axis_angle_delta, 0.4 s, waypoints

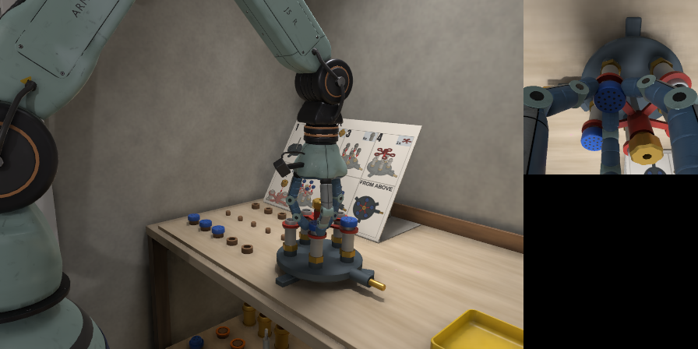R 428 -81 127, -1 0 -100, 53 85 -1, 26, tips 0 -22 146, 18 10 146, -19 11 146. Camera -91 -538 379, 63 74 -23, 76 -65 0

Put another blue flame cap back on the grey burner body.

position: 0.0 0.0 0.0; rotation: 0.42 0.84 0.36 0.2; gripper: 3.4; thumb: 0.0 -0.5 0.0; index: 0.4 0.2 0.0; middle: -0.4 0.2 0.0
